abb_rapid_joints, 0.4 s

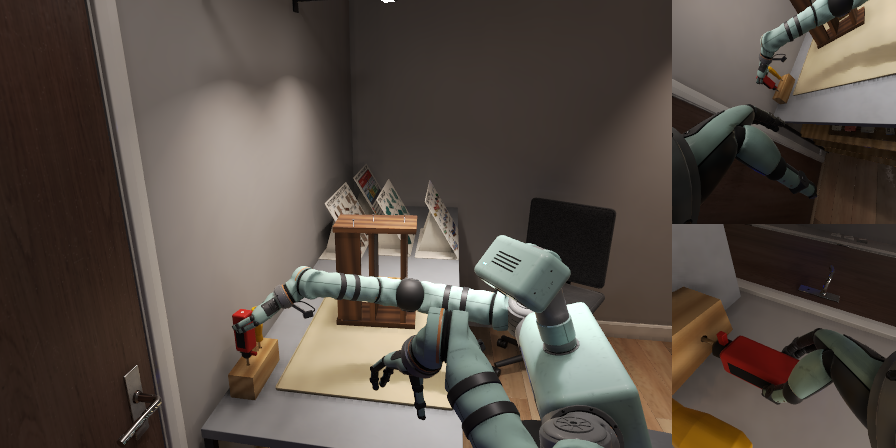R joints 102 39 -50 48 83 -48 -52, 850 -132 192, 81 -23 -54, 28 96 2, 39, tips 13 13 104, 18 64 105, 4 65 105. L joints 102 102 -35 125 146 -92 48, 417 218 283, 4 -3 -100, -76 64 -5, 81, tips 12 11 103, 18 -87 105, 4 -90 106. Torso joints 110. Base. Camera 361 919 821, 21 -93 -31, -98 -20 -4
T_ROB_R: MoveAbsJ [102.2,38.6,-49.6,47.7,83.0,-47.7,-51.6], vmax, fine, tool0;
T_ROB_R: g_MoveTo 38.9;
T_ROB_R: Set_thumb [12.9,12.9,104.2];
T_ROB_R: Set_index [17.6,63.6,105.2];
T_ROB_R: Set_middle [3.7,65.1,105.0];
T_ROB_L: MoveAbsJ [101.8,101.7,-34.7,125.0,145.6,-92.4,48.5], vmax, fine, tool0;
T_ROB_L: g_MoveTo 80.6;
T_ROB_L: Set_thumb [12.2,10.6,103.1];
T_ROB_L: Set_index [18.0,-87.5,104.8];
T_ROB_L: Set_middle [3.9,-89.7,105.6];
Set_torso [109.6];
Set_base [0.0,0.0,0.0];

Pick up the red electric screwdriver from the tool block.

T_ROB_R: MoveAbsJ [103.8,38.6,-49.0,46.6,84.1,-49.6,-51.9], vmax, fine, tool0;
T_ROB_R: g_MoveTo 22.1;
T_ROB_R: Set_thumb [14.3,32.8,100.1];
T_ROB_R: Set_index [16.9,49.6,102.1];
T_ROB_R: Set_middle [3.7,57.8,102.9];
T_ROB_L: MoveAbsJ [101.8,101.9,-34.7,125.1,145.7,-92.3,48.5], vmax, fine, tool0;
T_ROB_L: Set_thumb [12.4,10.9,103.5];
T_ROB_L: Set_index [18.0,-89.4,104.9];
T_ROB_L: Set_middle [3.9,-89.9,105.6];
